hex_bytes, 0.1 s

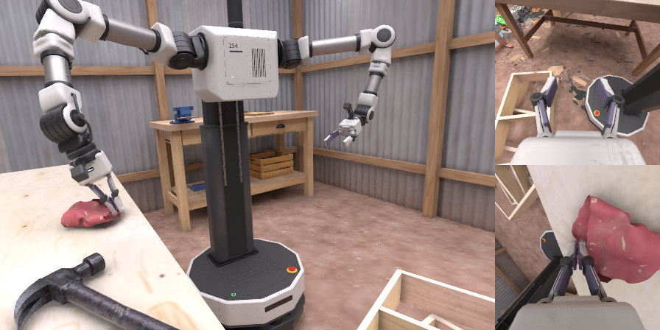R -325 235 670, 33 94 12, -89 35 -30, 2. L 332 183 1137, -69 43 -59, -65 0 76, 70. Camera 1035, -1 22 98, 100 6 0

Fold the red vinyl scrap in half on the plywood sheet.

8008008008107F8802FFF800800800800800800453
